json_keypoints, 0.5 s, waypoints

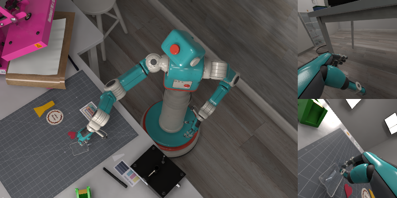R 468 -421 826, 16 -11 -98, 59 -78 19, 0, tips 11 27 80, 12 35 82, 4 30 42, -7 28 37, -14 27 34. L 241 45 604, 7 -73 -68, -100 -8 -2, 63, tips 10 8 81, 14 -69 82, 3 -70 83, -8 -70 80, -19 -69 68. Camera 1087 -145 2436, -48 -1 -88, -10 99 5
{"right": {"points": [448.6, -408.0, 943.9, 462.2, -413.1, 824.4, 474.1, -428.8, 828.1], "thumb": [10.9, 27.0, 80.4], "index": [12.0, 35.3, 82.1], "middle": [4.0, 29.7, 42.0], "ring": [-7.0, 27.8, 37.2], "little": [-14.2, 27.2, 34.1]}, "left": {"points": [232.7, 132.6, 685.7, 199.4, 42.1, 603.0, 282.6, 48.5, 604.5], "thumb": [9.9, 7.6, 81.4], "index": [13.9, -69.4, 82.1], "middle": [2.6, -69.7, 82.7], "ring": [-8.3, -70.3, 80.2], "little": [-18.6, -68.6, 67.6]}}

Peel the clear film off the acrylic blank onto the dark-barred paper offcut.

{"right": {"points": [478.5, -320.5, 949.8, 506.4, -321.4, 832.7, 522.2, -332.2, 838.2], "thumb": [11.0, 31.2, 78.9], "index": [12.5, 28.9, 79.5], "middle": [4.0, 29.8, 42.0], "ring": [-6.7, 27.6, 37.4], "little": [-13.6, 26.5, 34.0]}, "left": {"points": [232.7, 132.6, 685.5, 199.5, 42.1, 602.8, 282.6, 48.6, 604.4]}}
